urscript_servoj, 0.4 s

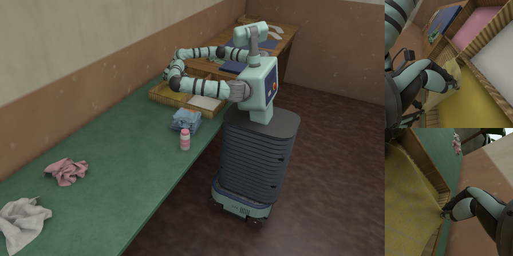R joints 94 35 -70 59 114 -53 -34, 697 -17 113, 34 0 -94, 19 98 7, 0, tips 12 30 106, 18 40 105, 4 43 106. L joints 98 44 -79 88 119 -55 -12, 553 -17 112, 9 0 -100, -9 100 -1, 0, tips 15 -35 104, 18 -40 105, 7 -43 106. Torso joints 166. Base. Camera -300 1458 1016, 37 -71 -60, -88 -48 2
servoj([1.6384, 0.6087, -1.2254, 1.0261, 1.9871, -0.9302, -0.5849]) # right
rq_move(255) # right
set_thumb([0.012, 0.030, 0.106]) # right
set_index([0.018, 0.040, 0.105]) # right
set_middle([0.004, 0.043, 0.106]) # right
servoj([1.7121, 0.7675, -1.3771, 1.5396, 2.0714, -0.9620, -0.2085]) # left
rq_move(255) # left
set_thumb([0.015, -0.035, 0.104]) # left
set_index([0.018, -0.040, 0.105]) # left
set_middle([0.007, -0.043, 0.106]) # left
set_torso([0.166])
set_base([0.000, 0.000, 0.0000])

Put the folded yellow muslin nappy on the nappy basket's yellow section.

servoj([1.6234, 0.5636, -1.2326, 0.9982, 1.9470, -0.8877, -0.5914]) # right
set_thumb([0.017, 0.064, 0.089]) # right
set_index([0.015, 0.020, 0.093]) # right
set_middle([0.004, 0.030, 0.099]) # right
servoj([1.6734, 0.7972, -1.3769, 1.5630, 2.0509, -0.9443, -0.2308]) # left
set_thumb([0.017, -0.062, 0.089]) # left
set_index([0.015, -0.023, 0.095]) # left
set_middle([0.004, -0.033, 0.099]) # left
set_base([0.000, 0.000, -0.0001])
